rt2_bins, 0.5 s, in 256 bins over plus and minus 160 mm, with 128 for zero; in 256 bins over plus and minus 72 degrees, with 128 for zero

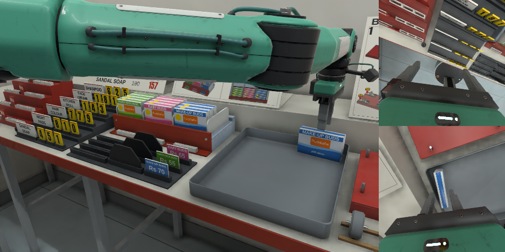R 600 -727 927, 1 1 -100, -94 35 0, 38. L 558 248 1102, 0 0 -100, 0 -100 0, 110. Base. Camera -194 -627 1226, 87 32 -38, 33 -94 -5

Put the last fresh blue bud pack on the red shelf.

0 128 129 124 128 128 128 167 128 128 128 128 128 128 0 128 128 128
